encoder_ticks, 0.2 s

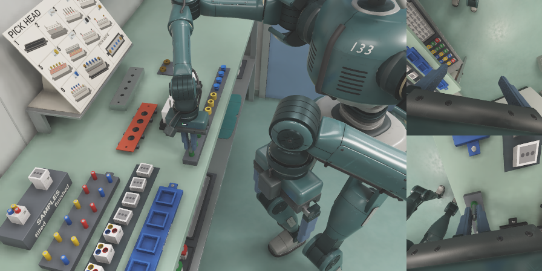R joints 96 43 -111 106 -90 73 17, 439 -183 52, 0 0 -100, 71 -71 0, 12. L joints 99 46 -76 96 -82 109 -128, 466 229 265, 0 0 -100, 0 100 0, 110. Torso joints 430. Base. Camera 745 491 822, -33 -63 -70, -86 51 -6
3137,2537,785,3252,1020,2873,2241,12,3169,2575,1178,3140,1119,3286,590,110,430,0,0,2048

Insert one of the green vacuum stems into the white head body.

3137,2537,785,3252,1020,2873,2241,0,3169,2575,1178,3140,1119,3286,590,110,430,0,0,2048
